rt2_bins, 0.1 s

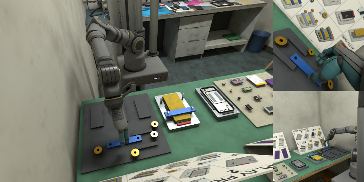R 600 -158 854, 0 -1 -100, 100 1 0, 39, tips 13 14 105, 18 65 105, 4 65 105. Base. Camera 921 -167 1337, -74 14 -66, 22 97 -4

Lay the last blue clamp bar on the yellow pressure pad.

0 128 128 125 129 129 127 131 128 128 128 128 128 128 128 128 128 128 128 128
